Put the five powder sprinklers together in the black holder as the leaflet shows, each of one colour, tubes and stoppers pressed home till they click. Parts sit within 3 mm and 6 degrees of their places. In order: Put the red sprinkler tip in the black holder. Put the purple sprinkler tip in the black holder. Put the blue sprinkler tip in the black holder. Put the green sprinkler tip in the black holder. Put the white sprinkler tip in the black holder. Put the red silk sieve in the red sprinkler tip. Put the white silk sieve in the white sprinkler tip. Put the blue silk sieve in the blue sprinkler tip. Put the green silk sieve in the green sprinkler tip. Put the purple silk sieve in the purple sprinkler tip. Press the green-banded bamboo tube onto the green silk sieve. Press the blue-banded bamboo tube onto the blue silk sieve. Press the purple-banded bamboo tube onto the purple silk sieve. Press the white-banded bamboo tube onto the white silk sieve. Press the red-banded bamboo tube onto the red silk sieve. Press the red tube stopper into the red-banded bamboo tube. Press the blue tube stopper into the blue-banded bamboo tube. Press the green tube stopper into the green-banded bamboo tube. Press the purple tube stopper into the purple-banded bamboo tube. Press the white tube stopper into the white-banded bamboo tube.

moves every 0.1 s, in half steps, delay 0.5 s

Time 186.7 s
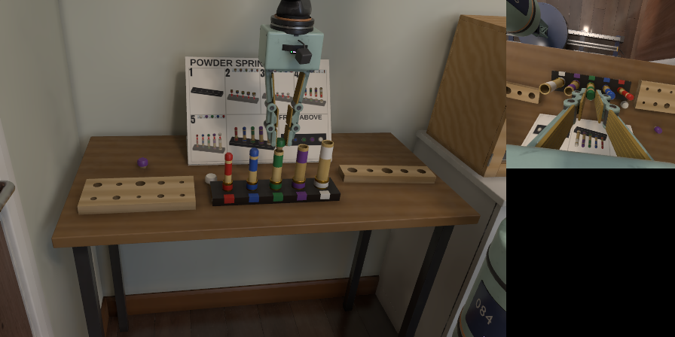C530 R522602474500600500402500483023e598435437

R500510500
R500510500
R500508500
R500508500
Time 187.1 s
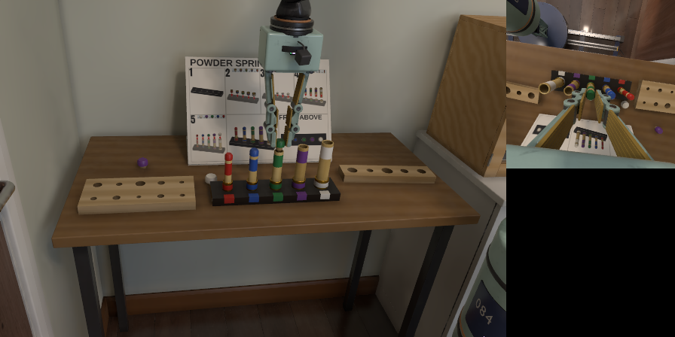C530 R522604474500600500402500483023e597436438

R500508500
R500510500
hold
hold
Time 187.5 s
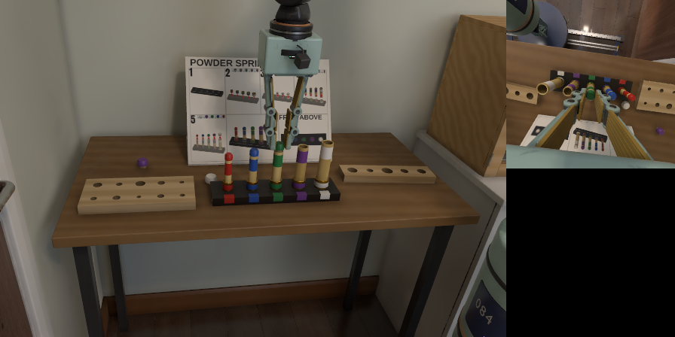C530 R522606474500600500402500483023e596436438

R500500500
hold
hold
hold
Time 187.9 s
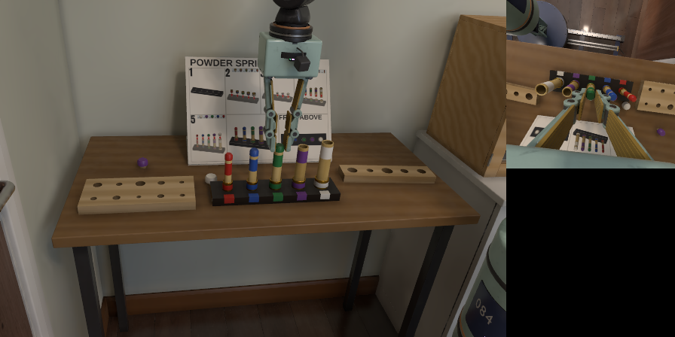C530 R522606474500600500402500483023e595437439

R500500500500500500515
R500500500500500500514
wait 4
R498494501
R498478501
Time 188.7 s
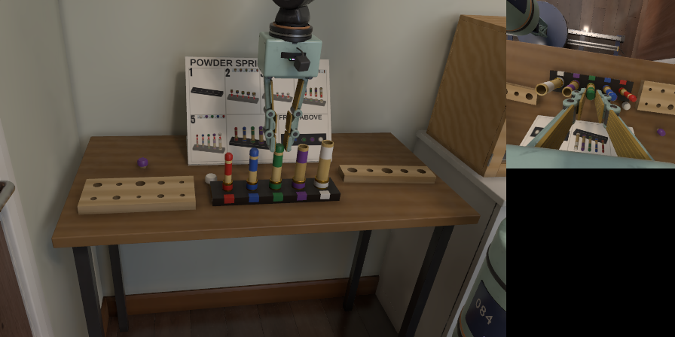C530 R522606474500600500402500483037e595437439

R495462503500500500506
R486452504
R466458508
R442484515500500500500
R421512523
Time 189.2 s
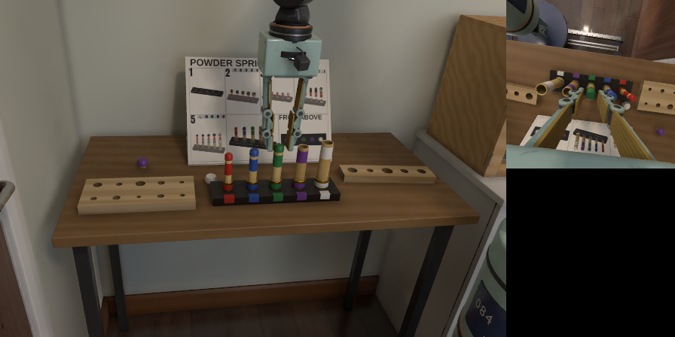C530 R522605474500600500402500483037e596436438

R408532528
R400538528
R396542528
R397542525
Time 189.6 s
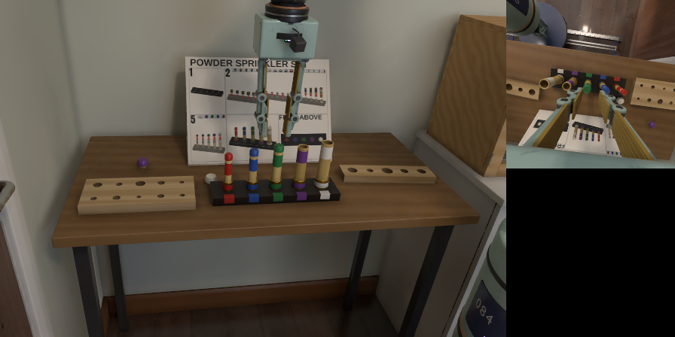C530 R516597476500600500402500483043e596436437

R399540526
R398542527
R400544528
R400544528
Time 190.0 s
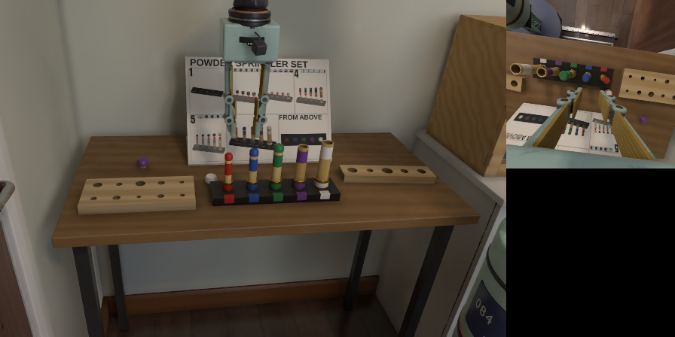C530 R496604482502600500402502483043e579446444

R400542530
R398542531
R397544530
R399544529
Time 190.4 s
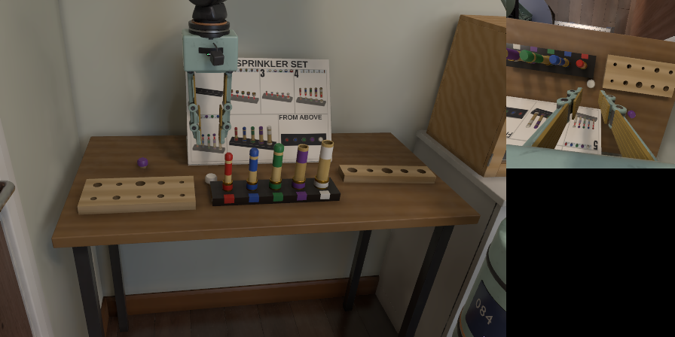C530 R475612487502600500402502483043e562460449

R400542528
R410538524
R428530519
R452522514
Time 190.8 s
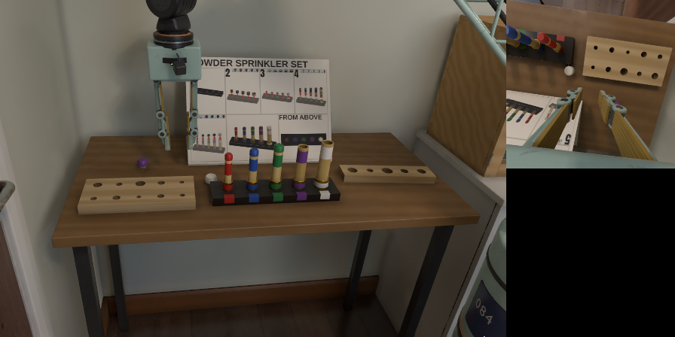C530 R454620493502600499402502483043e546476455

R477516509
R492512502
R500504500
hold
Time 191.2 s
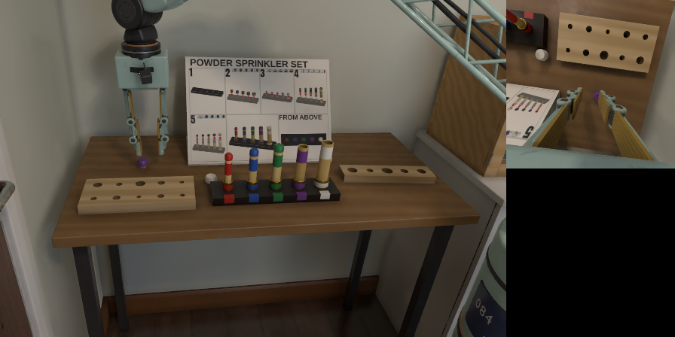C530 R436627498502600499402502483043e534494458

hold
hold
R501514502
R499528503
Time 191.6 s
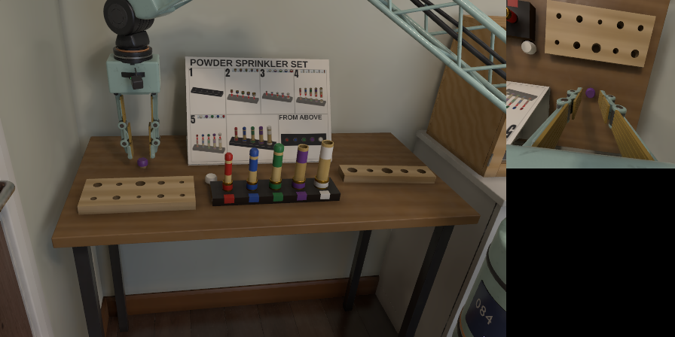C530 R433630499501600500402501483043e532496459

R499532503
R501522502
R501510502
R500506500
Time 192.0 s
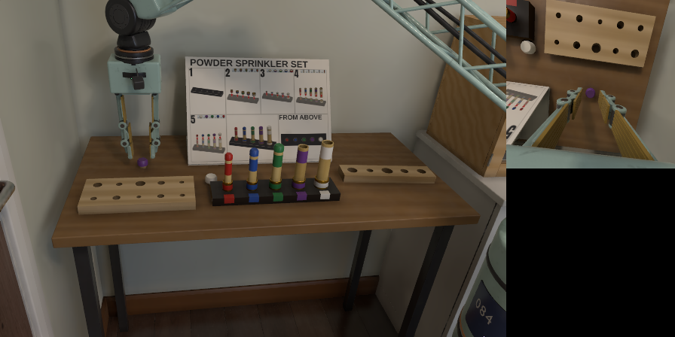C530 R433630499500600500402500483043e533496459

hold
R500500500500500500460
R500500500500500500460
R500500500500500500460
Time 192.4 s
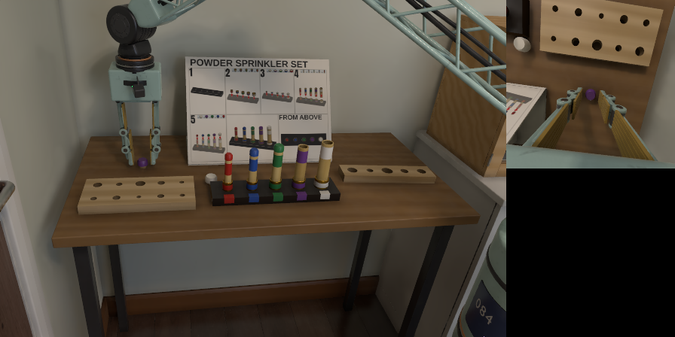C530 R433635500500600500402500483043e531498460

R500500500500500500461
hold
hold
hold
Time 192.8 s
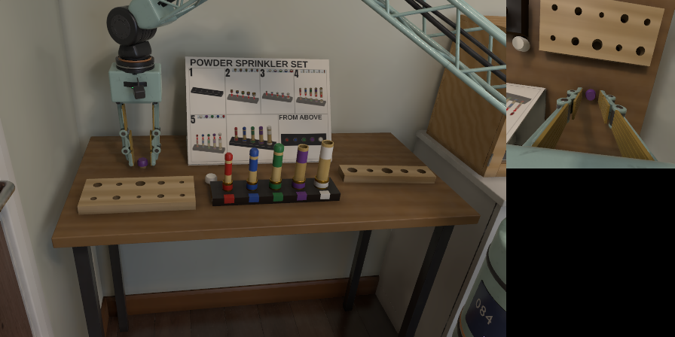C530 R433635500500600500402500483039e531498460

hold
R508484498
R520466495
R547456489
R573458483
R594460478
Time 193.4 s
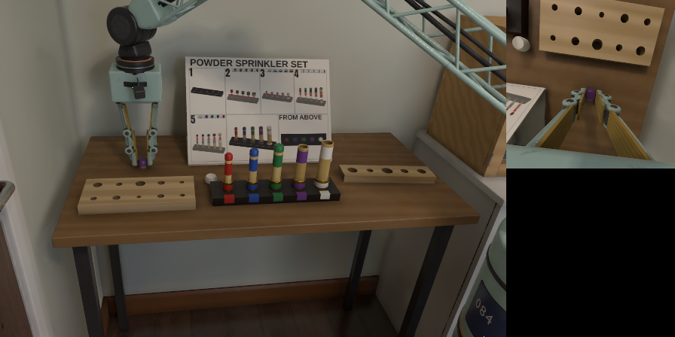C530 R433635500500600500402500483026e531498460

R600456477
R603454477
R604454476
R605456478
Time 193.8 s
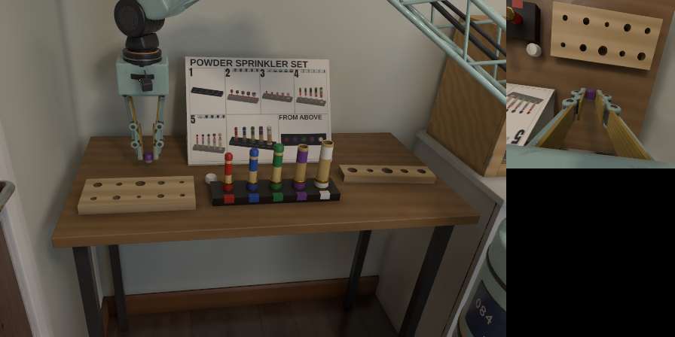C530 R442629498499600501402499483026e539487457

R604460479
R603458477
R603456475
R603454475
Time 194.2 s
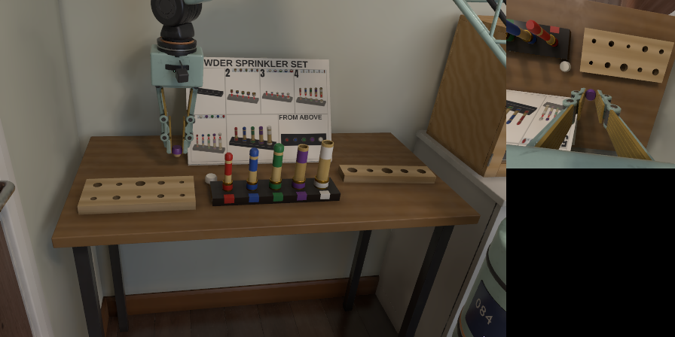C530 R463619493497600501402497483026e555468453

R604456476
R604456479
R604456479
R603456477
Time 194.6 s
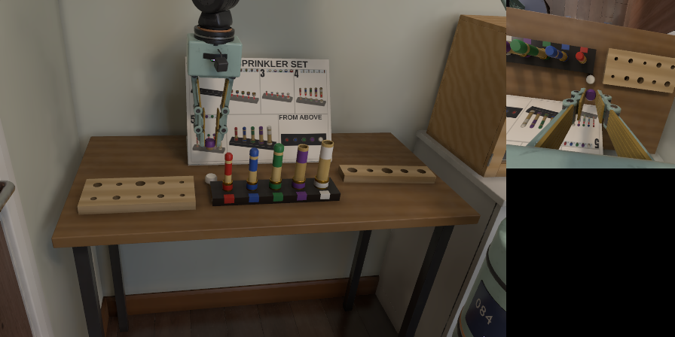C530 R485611488497600501402498483026e571453448

R604456476
R601458478
R596464481
R581484483
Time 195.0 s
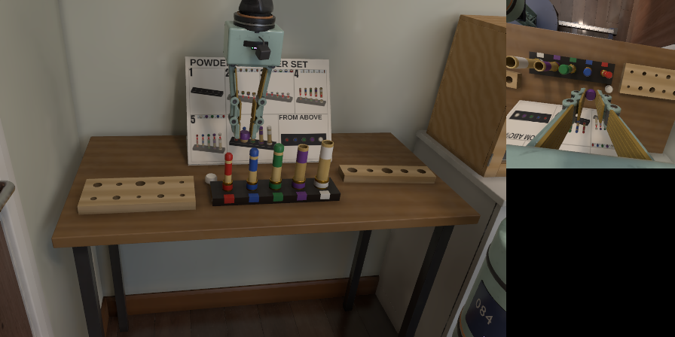C530 R507602483497600501402498483026e589440443

R559508486
R534530494
R515540498
R504534500
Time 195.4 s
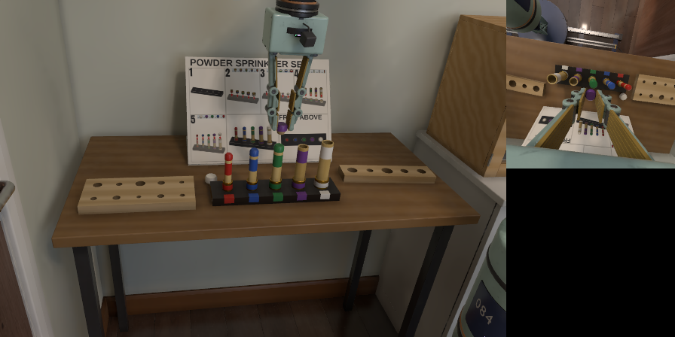C530 R530593478497600501402498483026e608431436

R502518499
hold
hold
hold
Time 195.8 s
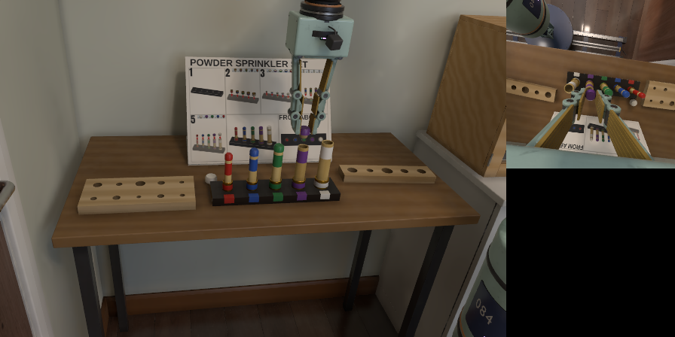C530 R537598477500600500402500483026e610430435

R498502501
R500504500
R500508500
R500508500
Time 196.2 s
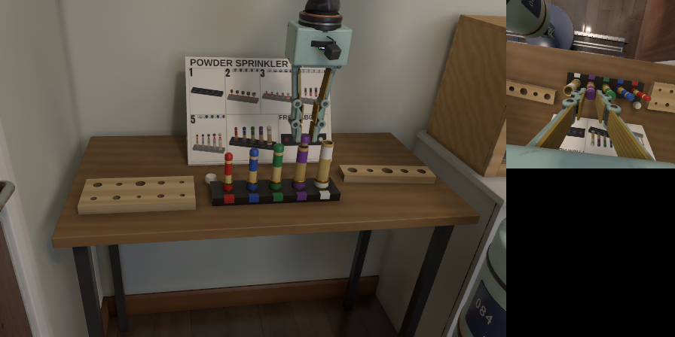C530 R537600477500600500402500483026e608431436

R500508500
R502508499
R500508500
R500508500
R500508500
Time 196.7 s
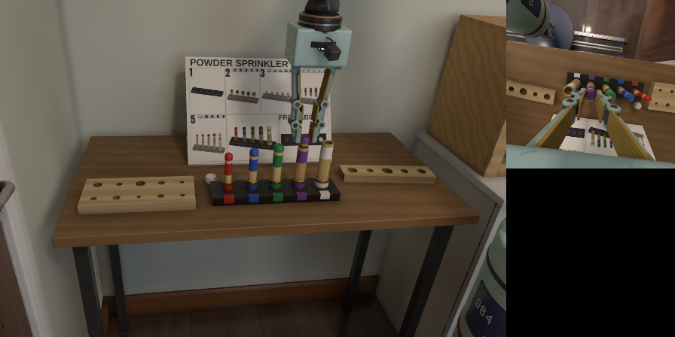C530 R537601477500600500402500483026e607431437

R502510499
hold
hold
R500504500
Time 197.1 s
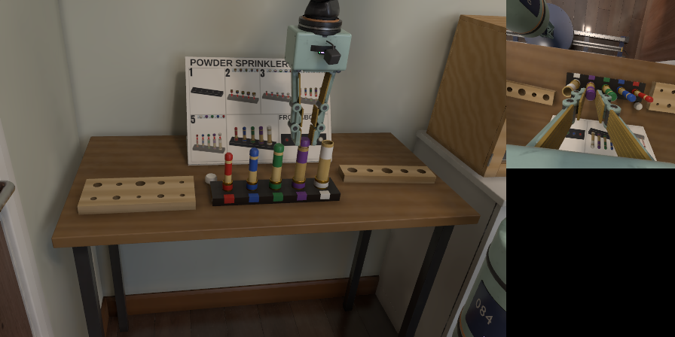C530 R537603477500600500402500483026e606432437

hold
hold
R500500500
hold
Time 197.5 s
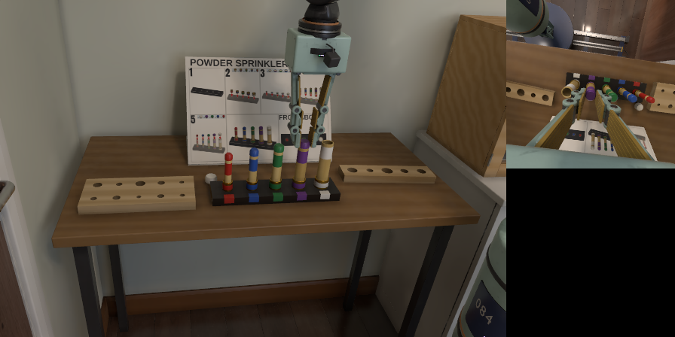C530 R537604477500600500402500483026e606432437

hold
hold
R500500500500500500514
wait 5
R500494500
R500478500
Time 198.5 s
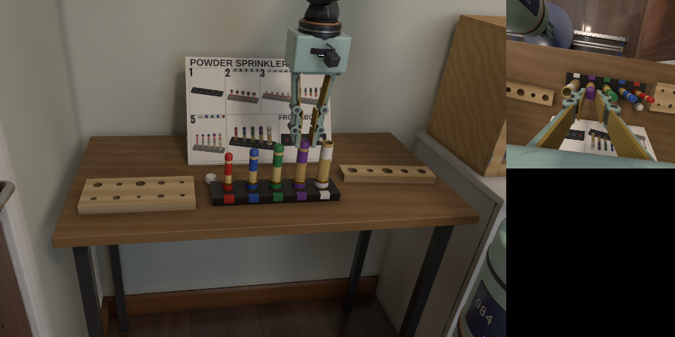C530 R537604477500600500402500483034e606432438

R493466500500500500505
R478462501
R455472506
R433490509
R413508509
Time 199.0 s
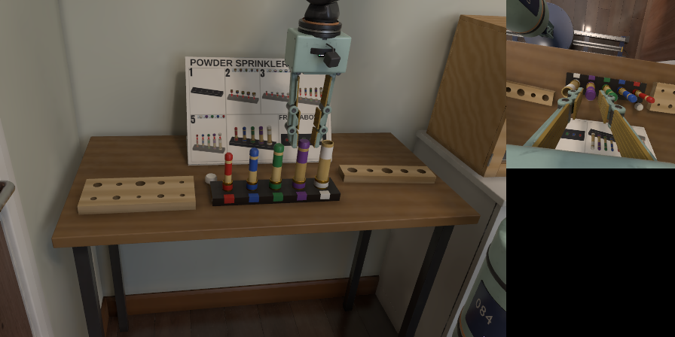C530 R537603477500600500402500483040e607432437

R399516510
R396516512
R394514513
R393516511
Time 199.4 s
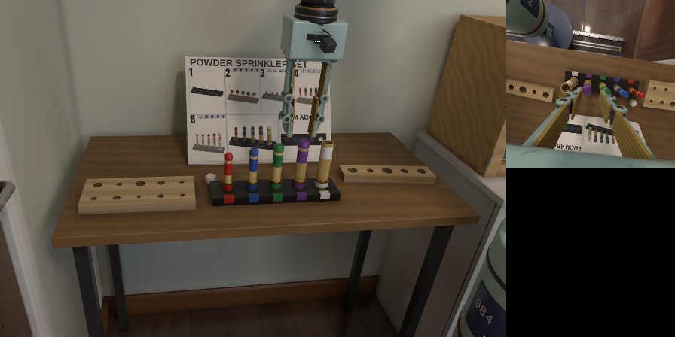C530 R531596477500600501402500483045e605432436

R396516512
R400520512
R413524509
R431536508
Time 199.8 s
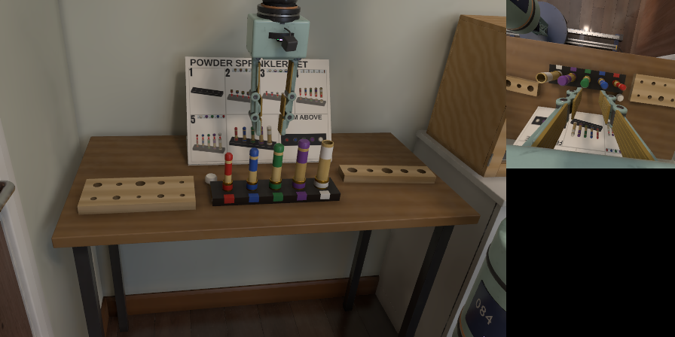C530 R510599480502600500402502483045e589440441

R455558506
R476578502
R493590500
R500588500
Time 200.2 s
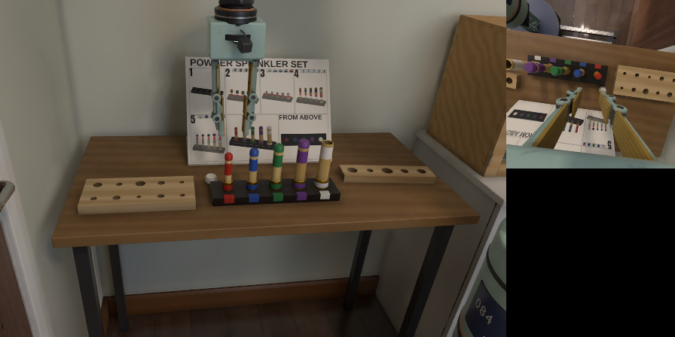C530 R489602482502600500402502483045e574450444

R503572501
R504550500
R502526499
R500512500
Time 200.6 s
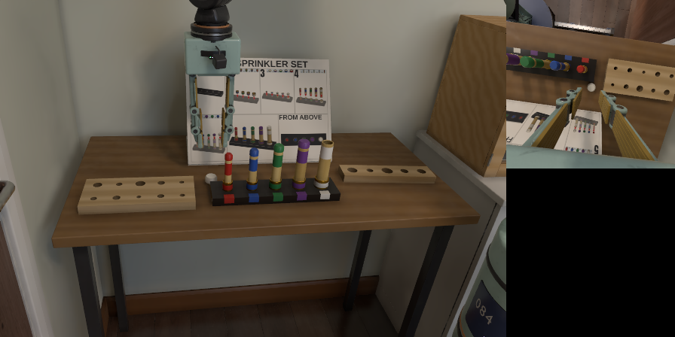C530 R481617483502600500402502483045e564458448

R500504500
R500502500
hold
hold
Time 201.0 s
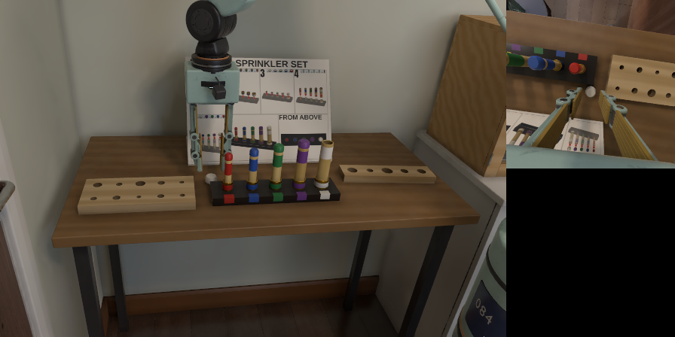C530 R481628483500600500402500483045e559462450

R500514500
R500528500
R500532500
R500522500
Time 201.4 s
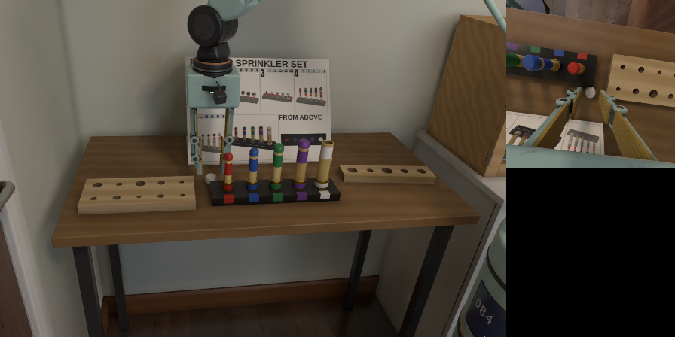C530 R481629483500600500402500483045e559462450

R500510500
hold
hold
R500500500500500500460
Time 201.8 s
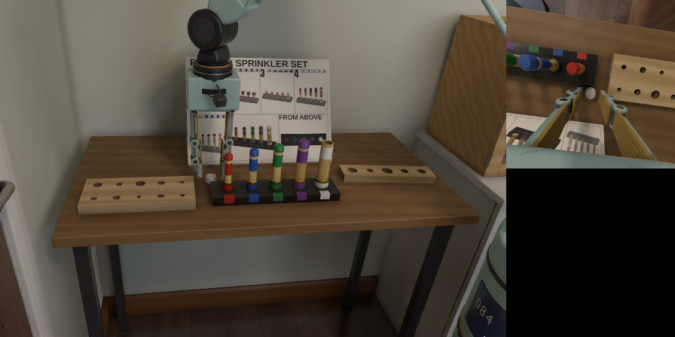C530 R481633483500600500402500483045e557465451

R500500500500500500460
R500500500500500500460
R500500500500500500462
hold
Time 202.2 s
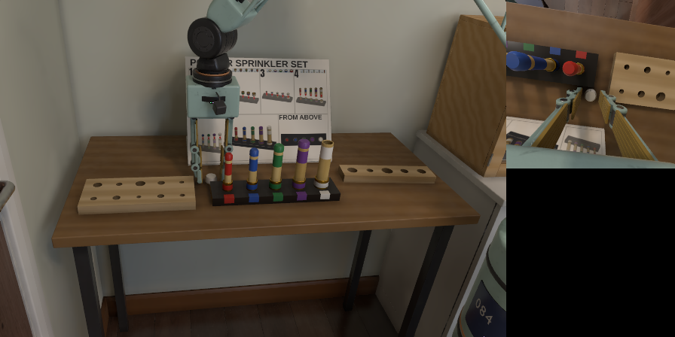C530 R481635483500600500402500483045e556465451

hold
hold
hold
R500480500
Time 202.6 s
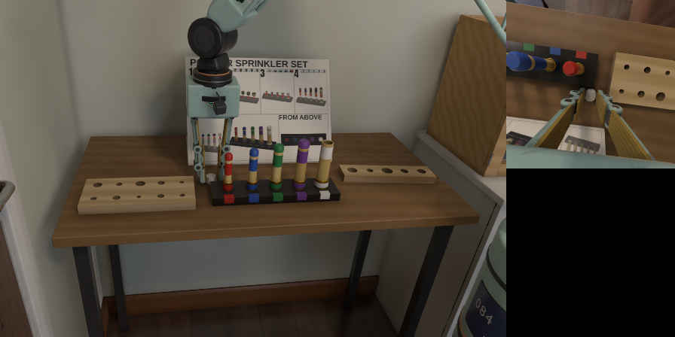C530 R481635483500600500402500483030e556465451

R500458500
R500426500
R503410501
R506398499
R512400497
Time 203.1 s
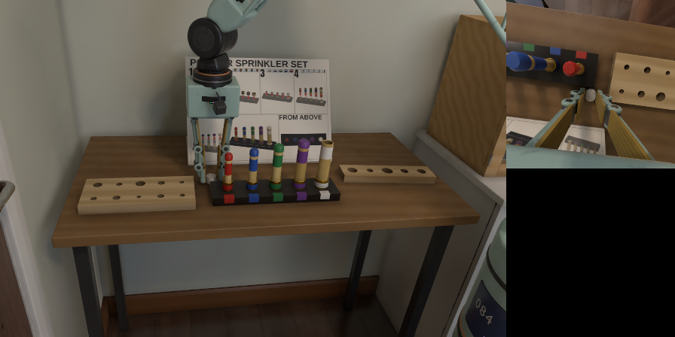C530 R481634483500600500402500483029e557465451

R531418498
R556438497
R584458497
R601470495
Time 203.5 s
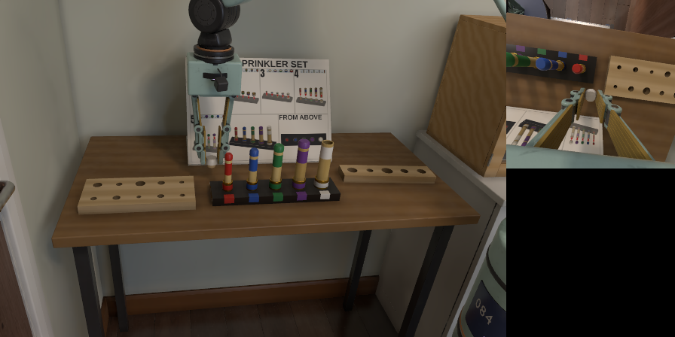C530 R482616483499600501402499483029e566456447

R608476495
R605478494
R606476496
R606476496
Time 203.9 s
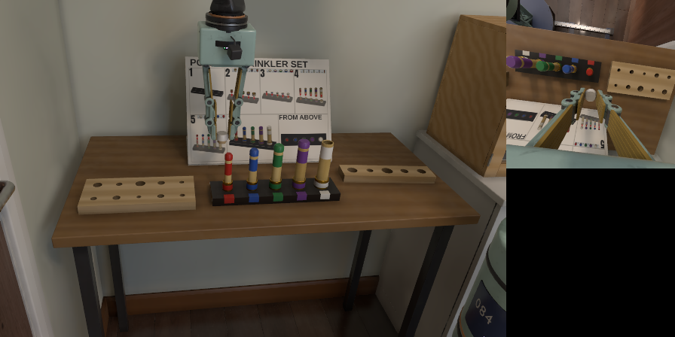C530 R492602482499600501402499483029e579446443

R608474495
R607476493
R607478493
R603480494
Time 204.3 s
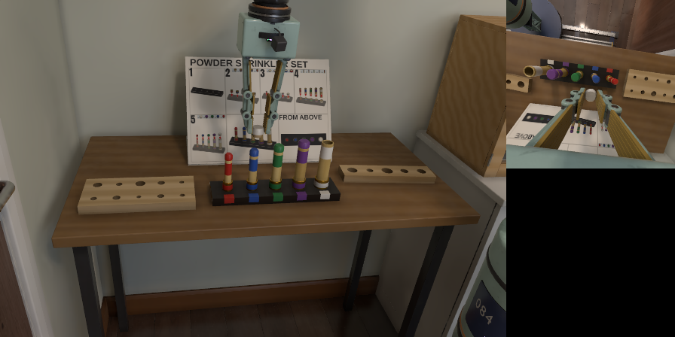C530 R514598481498600501402498483029e596436440

R586492496
R568506498
R541526499
R521536500
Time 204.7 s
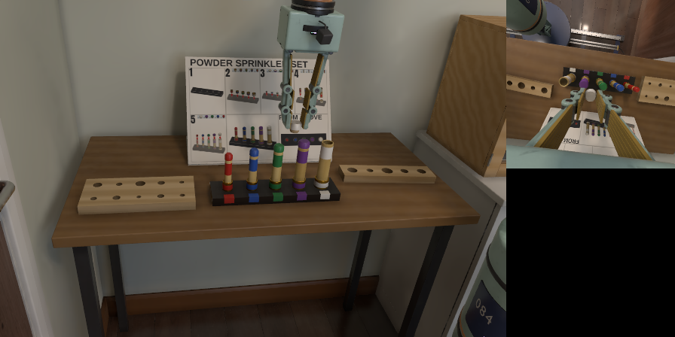C530 R537592480498600500402498483029e614429435

R504532500
R502518499
hold
hold
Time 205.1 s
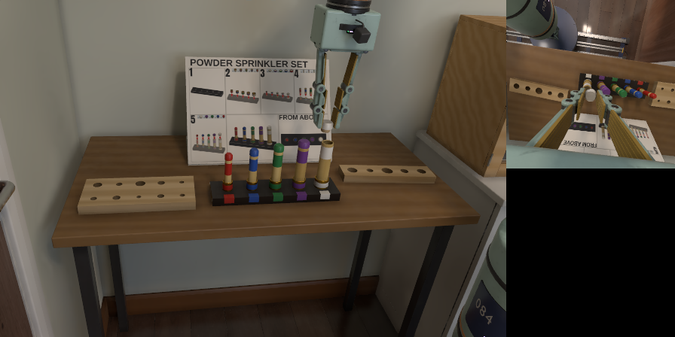C530 R551593479498600500401498483029e622426432

R500500500
hold
hold
R500504500
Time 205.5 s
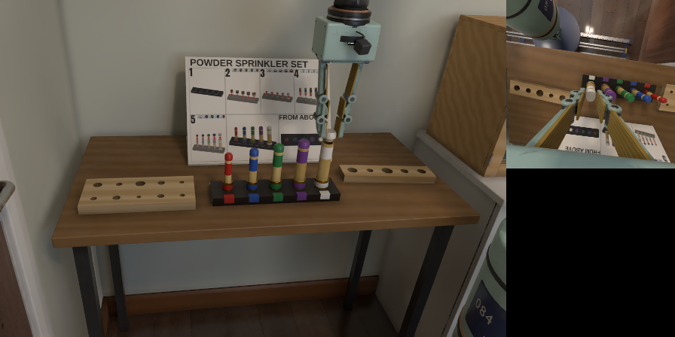C530 R552598479500600500402500483029e619427434

R498508501
R498508501
R500508500
R500508500
R500508500
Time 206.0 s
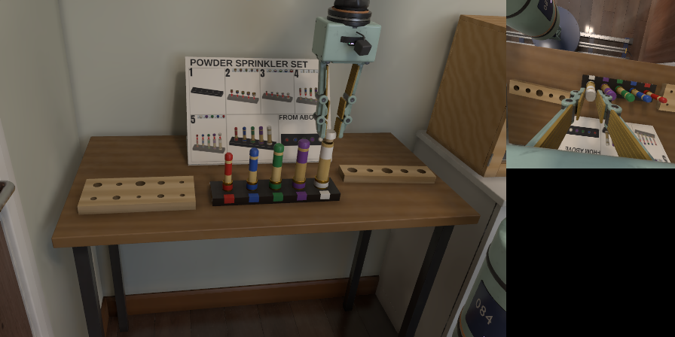C530 R552598479500600500402500483029e619427434

R500506500
R501508502
R499508503
R500508500
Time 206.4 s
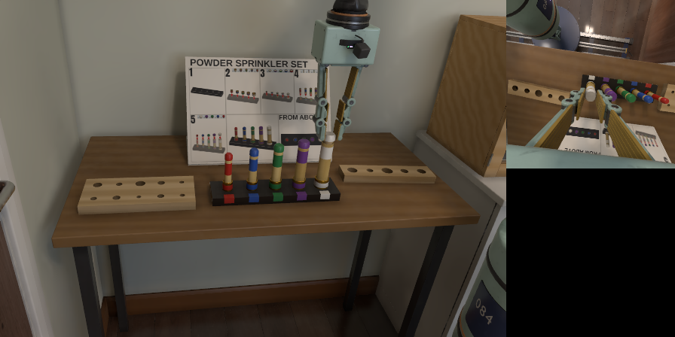C530 R552600479500600500402500483029e618428435

hold
hold
R500506500
hold
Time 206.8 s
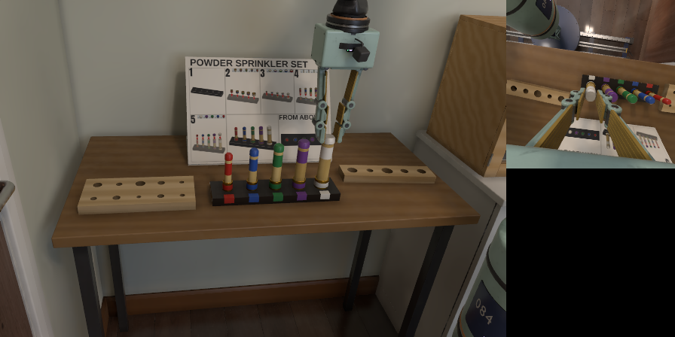C530 R552601479500600500402500483029e617428436

R500500500
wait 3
R500500500500500500514
hold
hold
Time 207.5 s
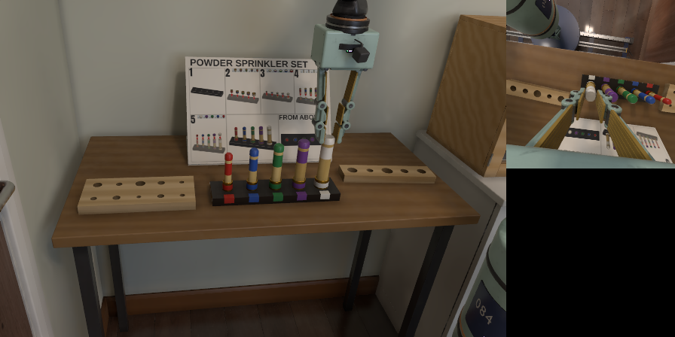C530 R552601479500600500402500483029e617428436

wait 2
R500488500
R500472500500500500517
R501444495
R504424486
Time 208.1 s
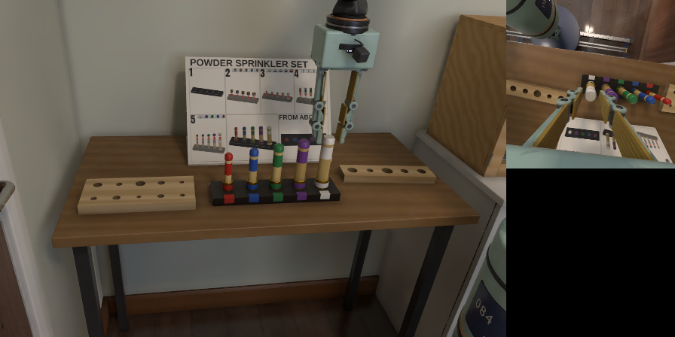C530 R552601479500600500402500483043e617428436

R507414475
R505418469
R505436472
R503456477
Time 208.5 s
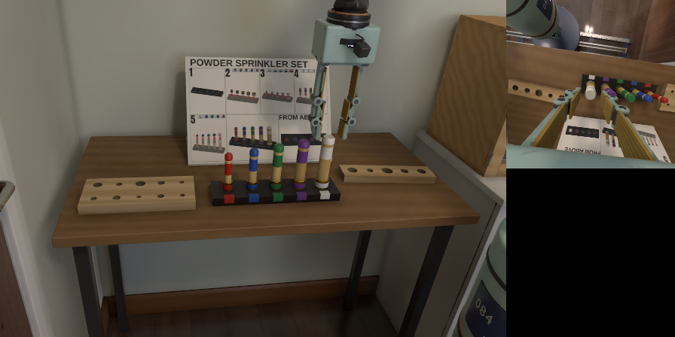C530 R552596479500600500402500483060e621427433

R502478487
hold
hold
hold
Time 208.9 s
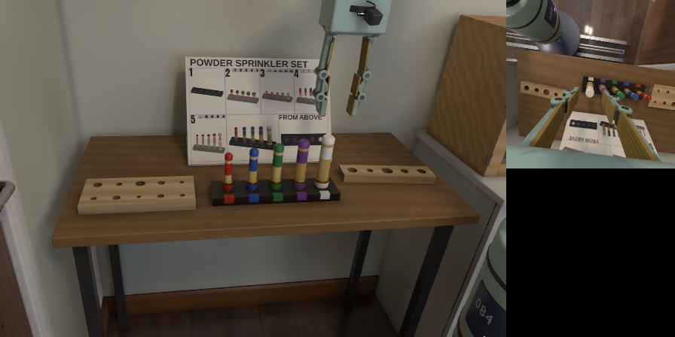C530 R553579473499600501401499483060e633423423

R500500500
hold
hold
hold
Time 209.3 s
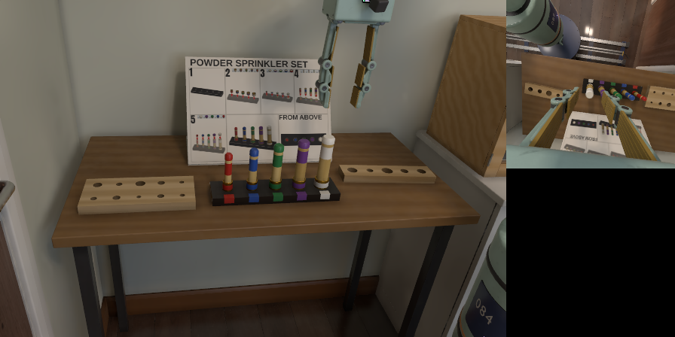C530 R553576472500600501402500483060e635422422

hold
hold
hold
hold
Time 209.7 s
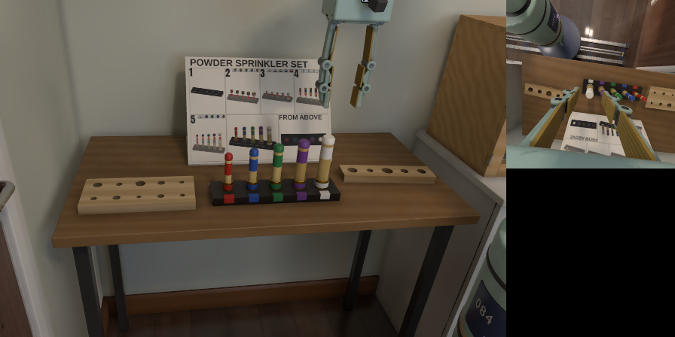C530 R553576472500600500402500483060e635422422

hold
hold
hold
hold
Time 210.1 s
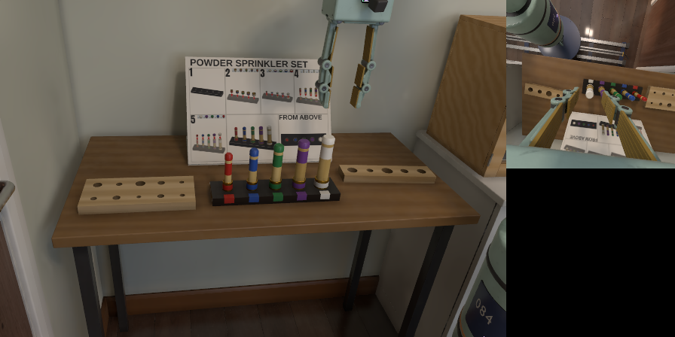C530 R553576472500600500402500483060e635422422

hold
